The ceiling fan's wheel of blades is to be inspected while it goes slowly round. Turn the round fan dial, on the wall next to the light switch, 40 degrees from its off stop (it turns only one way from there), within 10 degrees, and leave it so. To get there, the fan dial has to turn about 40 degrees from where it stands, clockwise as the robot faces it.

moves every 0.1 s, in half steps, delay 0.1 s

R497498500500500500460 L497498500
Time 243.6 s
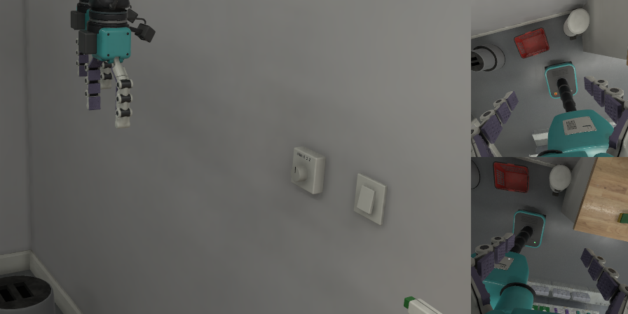C518 R450590578500600500552500415116e354500541 L430594664500600500553500415116e333503627

R507504510503500497460
R522514526506500492460
R545530549509500483500
R566544570514500475460
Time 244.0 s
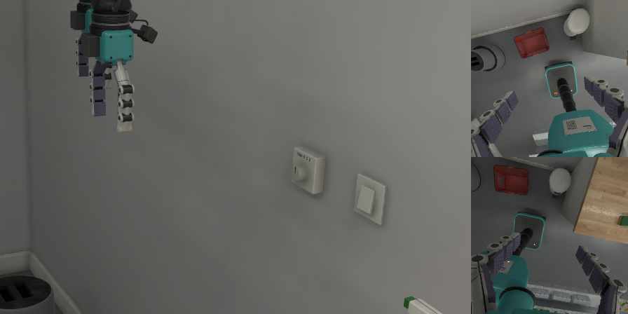C518 R453592581502600502552500415091e355500542 L429594664500600500553500415116e333503627

R578552586519500471481
R585556593520500469500
R585556593522500468500
R585556593520500466500 L496496499
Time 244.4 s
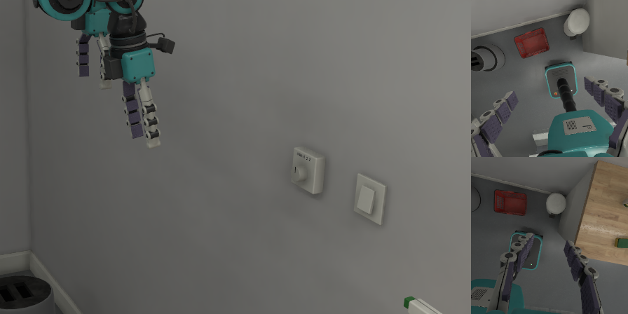C518 R466602595519598511552500415060e364500546 L430595664500600500553500415116e333503627

R585554590520500466500
R584552589520500466500
R582552587522500468500
R581550586522500468500
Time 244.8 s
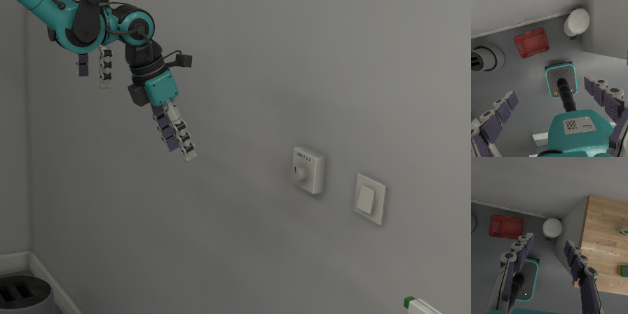C518 R482612611537590522552500415060e377502553 L429594664500600500553500415116e333502627

R578548583520500466500
R577546581520500466500
R574544579520498466500
R573542574522498468500
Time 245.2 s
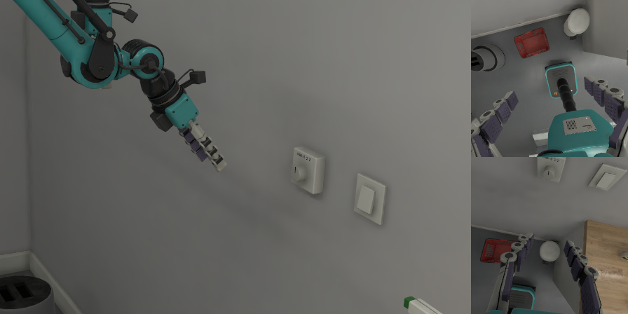C518 R496621625553578532552500415060e392508563 L429594664500600500553500415116e333502627

R570538572522500468500
R569536567522500468500
R566534564520500466500
R563532562519500468500
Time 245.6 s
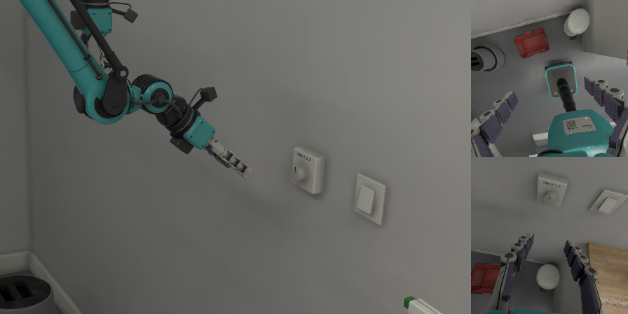C518 R509628638566562541552500415060e405518573 L429594664500600500553500415116e333502627

R559528557519500468500
R555524553519500468500
R553520546519500468500
R550516543520500469500
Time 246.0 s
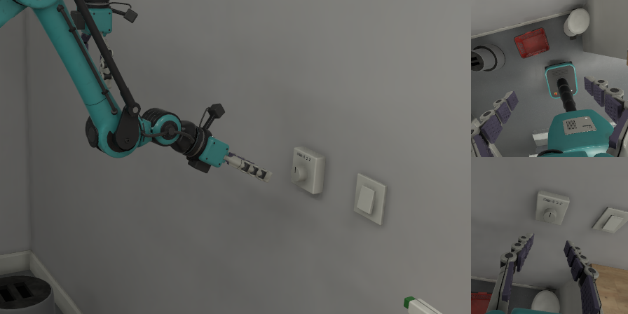C518 R519634648577543547552500415060e416531581 L429594664500600500553500415116e333502627

R545512537520500469500
R539510532519500471500
R529504522514500475500
R520502514512500480500
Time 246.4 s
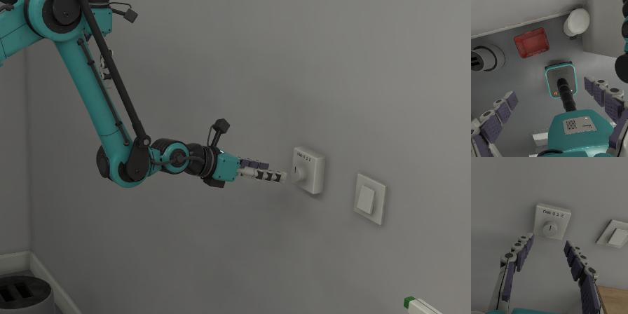C518 R528637654583523551552500415060e424545587 L429594664500600500553500415116e333502627

R510498507
hold
R499496501501500499500
hold
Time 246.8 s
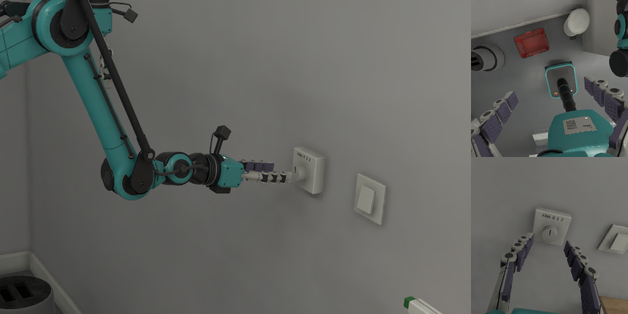C518 R530637656584516552552500415060e426552589 L429594664500600500553500415116e333502627

hold
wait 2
R497496497
R494492497
hold
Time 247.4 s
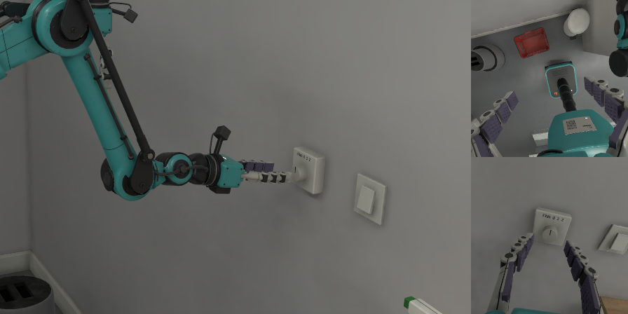C518 R530637656584516552552500415060e426552589 L429594664500600500553500415116e333502627

hold
hold
hold
R520502512
R537506523
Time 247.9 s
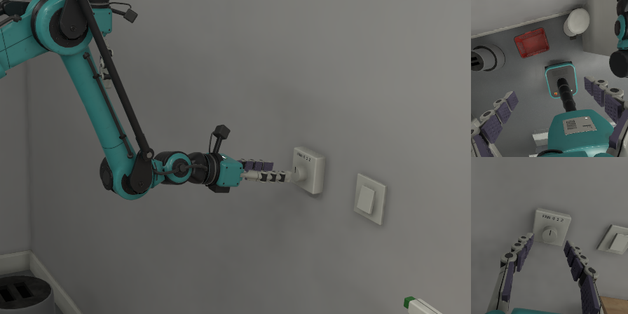C518 R529637656584516552552500415060e426552589 L429594664500600500553500415116e333502627

R551510532
R549510530
R541508525
R528502517
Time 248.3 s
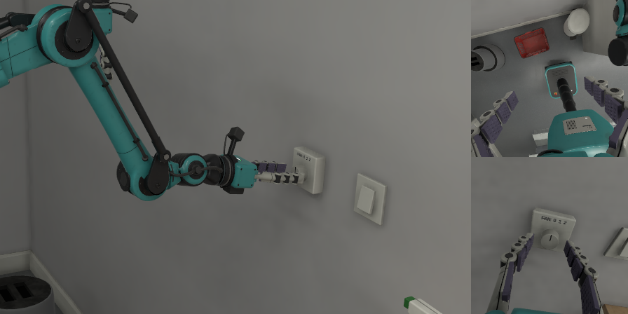C518 R538639661584516552552500415060e428557590 L430594664500600500553500415116e333502627

R514498509
hold
hold
hold
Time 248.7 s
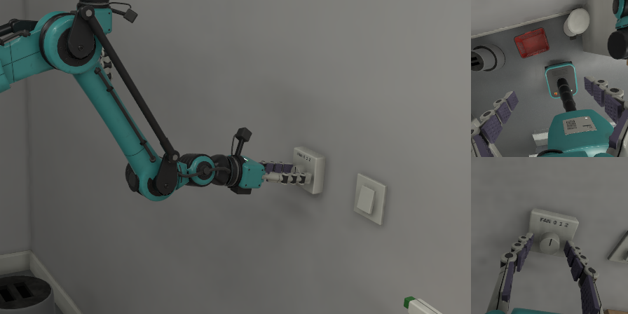C518 R541639663584516552552500415060e429560591 L429594664500600500553500415116e333502627

R497496500500500500466
hold
hold
hold
hold
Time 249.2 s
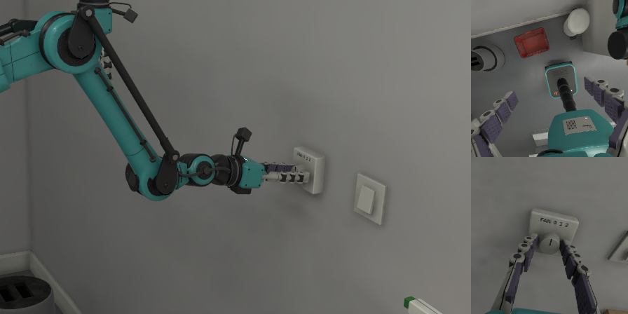C518 R541639663584516552552500415037e429560591 L429594664500600500553500415116e333502627

hold
hold
R499496499506500503500
R499496499513500507500
R499496499525500514500
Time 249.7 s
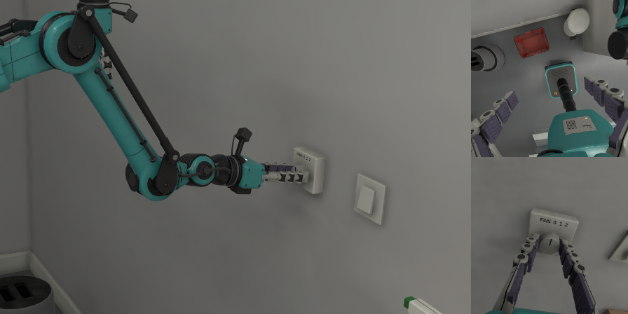C518 R541639663584516552552501415036e429560591 L429594664500600500553500415116e333502627

R499496499534500520500
R499496499539500523500
R499498499542500523500
R499498499544500525500
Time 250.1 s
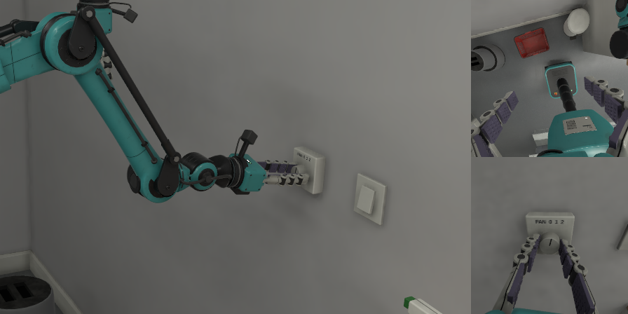C518 R541639663582515555551525417036e430560590 L429594664500600500553500415116e333502627

R499498499544500525500
R499496499541500525500
R499496499537500523500
R497496500529500519500
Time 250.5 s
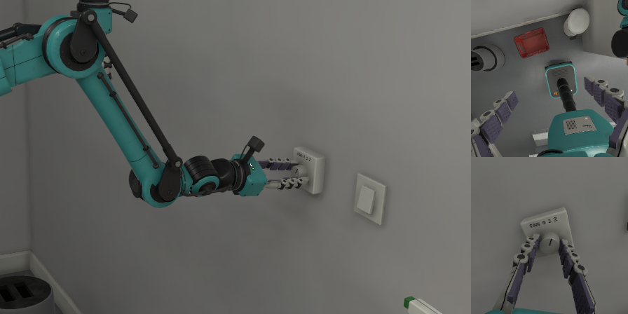C518 R541640662580513558545552427036e431561589 L429594664500600500553500415116e333502627

R497496500522500514500
hold
hold
R497496500501500501500
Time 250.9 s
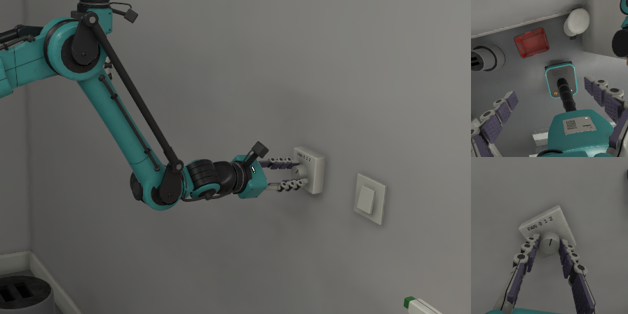C518 R541640662579512560540564434036e432562588 L430594664500600500553500415116e333502627

hold
hold
hold
hold
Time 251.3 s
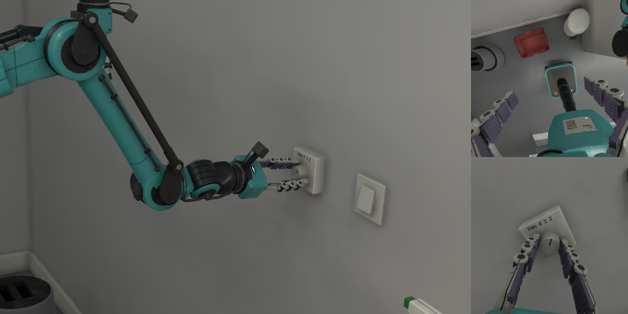C518 R541640662579511560540564435036e432562588 L429594664500600500553500415116e333502627

hold
hold
hold
hold
